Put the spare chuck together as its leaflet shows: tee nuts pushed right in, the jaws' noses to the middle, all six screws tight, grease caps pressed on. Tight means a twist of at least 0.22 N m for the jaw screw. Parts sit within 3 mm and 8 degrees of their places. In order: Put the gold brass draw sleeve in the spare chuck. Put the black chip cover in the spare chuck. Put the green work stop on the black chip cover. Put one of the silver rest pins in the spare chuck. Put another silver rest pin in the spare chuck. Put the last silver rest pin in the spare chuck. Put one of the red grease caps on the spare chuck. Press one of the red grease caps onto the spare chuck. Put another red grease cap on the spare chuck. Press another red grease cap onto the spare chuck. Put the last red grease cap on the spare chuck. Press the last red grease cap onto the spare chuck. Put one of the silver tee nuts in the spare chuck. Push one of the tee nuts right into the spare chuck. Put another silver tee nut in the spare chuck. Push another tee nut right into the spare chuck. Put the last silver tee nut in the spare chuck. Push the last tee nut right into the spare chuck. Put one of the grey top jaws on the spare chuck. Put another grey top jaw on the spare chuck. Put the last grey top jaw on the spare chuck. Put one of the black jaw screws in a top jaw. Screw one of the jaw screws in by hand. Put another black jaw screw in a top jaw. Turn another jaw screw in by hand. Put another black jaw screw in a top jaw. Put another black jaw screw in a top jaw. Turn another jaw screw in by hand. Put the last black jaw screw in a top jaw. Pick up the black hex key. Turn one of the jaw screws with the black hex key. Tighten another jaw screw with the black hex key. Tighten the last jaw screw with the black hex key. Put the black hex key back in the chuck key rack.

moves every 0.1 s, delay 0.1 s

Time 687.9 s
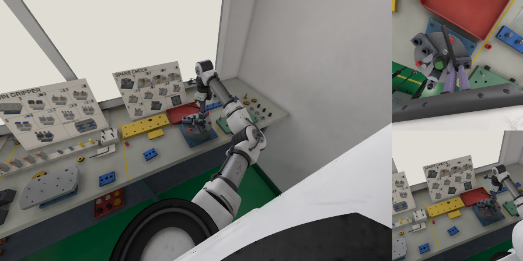C549 R509621399499600500557500582007e544592321 E474549

R499500500500551500500e516456494
R499500500500551500500e522437492
R501499499501552501500
R500501500500551501500
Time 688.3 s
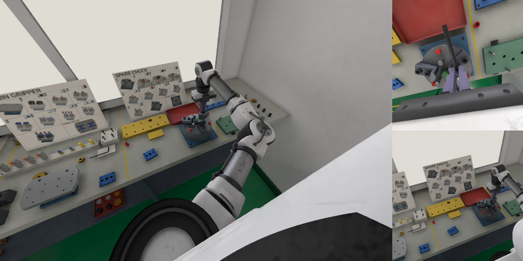C549 R509620400500600501598499522007e549577319 E474549

R500499500499551501500e500501500
R500500500500551500500
R500499499500551500500
R500499500500551500500e500501500
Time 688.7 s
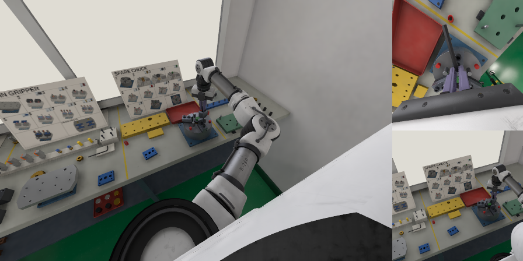C549 R510619399500600501587500450007e549577319 E474549

R500500500500551500500
R500500499500551500500
R500500500500551500500e500502500
R500499500500551500500
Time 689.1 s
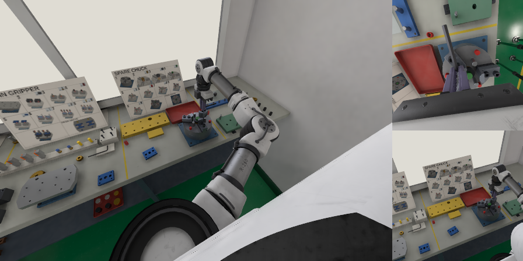C549 R510618399501600500530500405007e549578319 E474549

R500499500500551500500
R500500500500551500500e499502500
R500500500500549500500
R500500500500541500500
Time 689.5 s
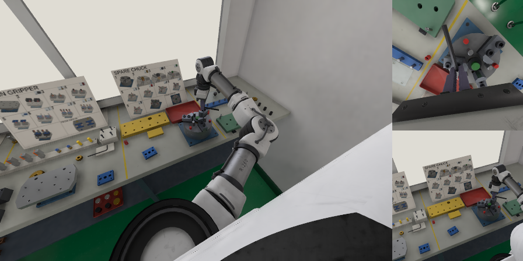C549 R510620398501600499458500409007e548580320 E474549

R499501500500530500500
R500500500500516500500
R500500500
hold
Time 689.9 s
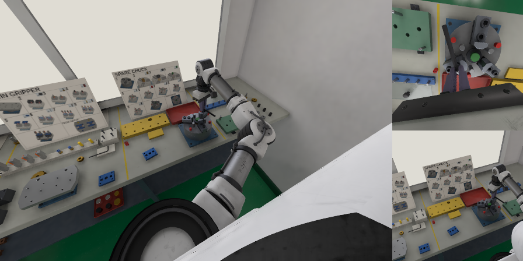C549 R510620398501600499428500430007e548582320 E474549

R500500500500500500500
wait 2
R499500500500497500500
R499499500500495500500e501496500
R500497500500496500500
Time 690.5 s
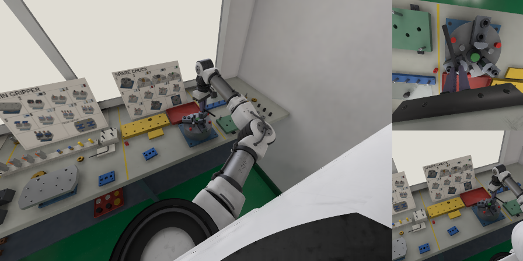C549 R510619398501600499431500428007e548580320 E474549

R500495500
R500493500
R500495500
hold
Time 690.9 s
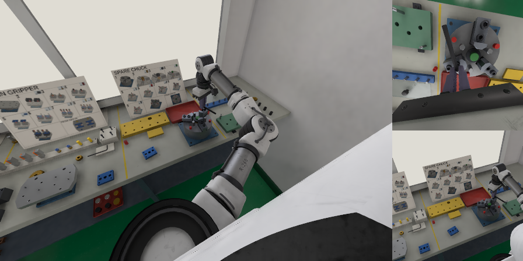C549 R510615398501600499432500427007e548578320 E474549

hold
R500500500
hold
R500500500500498500500
R500500500500489500500
R500500500500479500500
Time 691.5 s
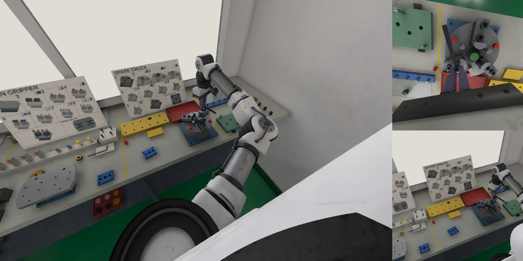C549 R510615398501600499434500425007e548577320 E474549

R500500500500465500500e502491498
R500500500500455500500e503485497
R501499500500450500500
R500502500500449500500
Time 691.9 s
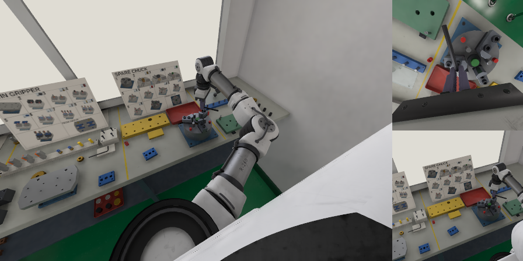C549 R510620399501600500491500400007e549579320 E474549

R499501500500449500500e501498499
R499499500500449500500
R500498499500448500500
R500500500500448500500
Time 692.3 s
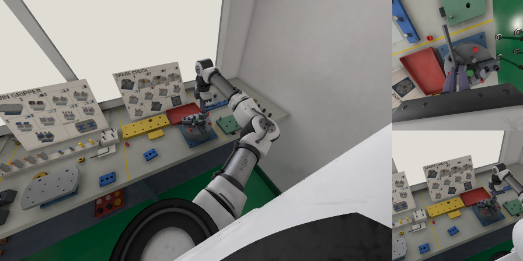C549 R510619399501600501553500415007e549578319 E474549

R500501500500449500500e500498500
R500500500500449500500
R500499500500449500500
R500500500500448500500
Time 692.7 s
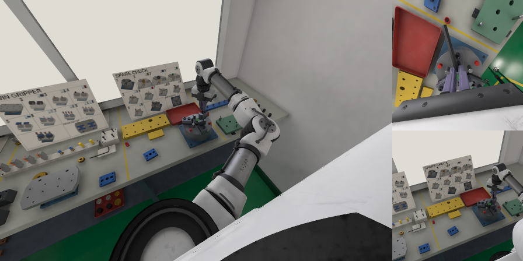C549 R509619399500600501597500474007e549578319 E474549

R500500500500448500500e500497500
R500500500500449500500
R500499500500449500500
R500500500500449500500
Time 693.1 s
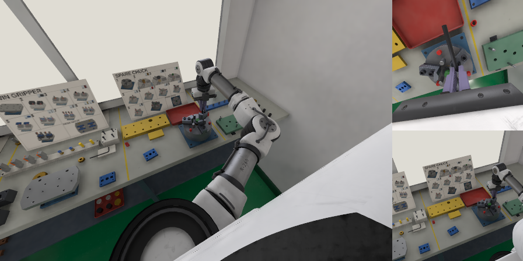C549 R509619399499600501588501547007e549577319 E474549

R500500500500449500500e500498500
R500501500500448500500
R500500500501448500500
R500500500501449500500
